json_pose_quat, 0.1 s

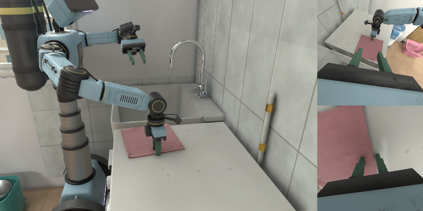R 448 -521 865, 0 0 -100, 15 -99 0, 32. L 403 -214 1161, 20 -77 -60, -97 -23 -3, 44. Camera 351 -1358 1427, 12 91 -40, 99 -13 -1
{"right": {"position": [0.448, -0.521, 0.865], "rotation": [0.001, -0.997, -0.073, -0.002], "gripper": 0.032}, "left": {"position": [0.403, -0.214, 1.161], "rotation": [0.266, 0.696, -0.562, 0.360], "gripper": 0.044}}

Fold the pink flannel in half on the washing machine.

{"right": {"position": [0.448, -0.521, 0.861], "rotation": [0.001, -0.997, -0.073, -0.003]}}
